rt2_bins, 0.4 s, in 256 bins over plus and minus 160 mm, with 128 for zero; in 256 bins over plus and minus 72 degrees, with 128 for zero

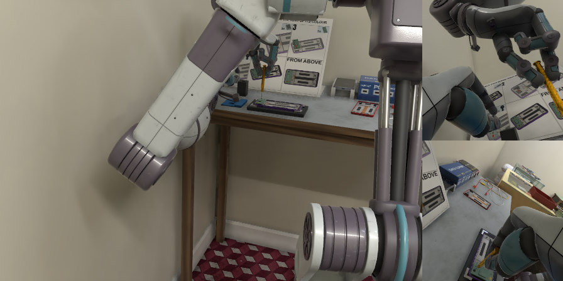R 631 251 939, 1 -6 -100, -23 -97 6, 0, tips 22 47 153, 24 70 155, 9 56 79. L 706 348 905, 88 -31 -36, -41 -10 -91, 0, tips 22 -45 154, 25 -71 155, 9 -54 93. Base. Camera -817 214 1254, 92 13 -37, 15 -99 3

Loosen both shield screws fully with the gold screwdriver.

0 128 128 126 128 128 131 255 128 128 128 128 128 128 128 128 128 128 128 128 128 128 128 254 128 128 128 128 128 128 128 128 128 128 128 128
